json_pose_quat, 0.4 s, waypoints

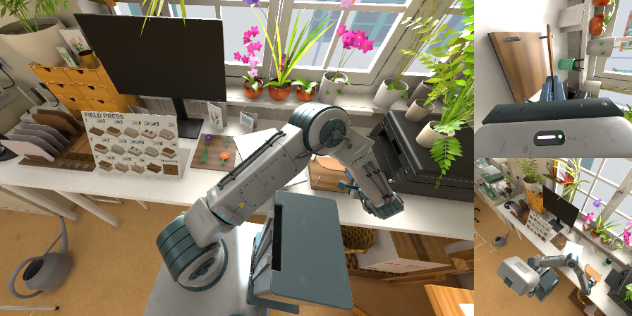R -435 -399 154, 4 -85 -52, 2 -52 85, 3. Base. Head -80 53. Camera -64 77 773, 10 -60 -80, -99 -17 0
{"arm": {"position": [-0.435, -0.399, 0.154], "rotation": [0.489, 0.872, 0.021, 0.012], "gripper": 0.003}, "base": [0.000, 0.000, 0.000], "head": [-1.400, 0.919]}

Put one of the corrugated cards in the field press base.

{"arm": {"position": [-0.436, -0.393, 0.124], "rotation": [0.530, 0.848, 0.022, 0.014], "gripper": 0.000}, "base": [0.000, 0.000, -0.001]}
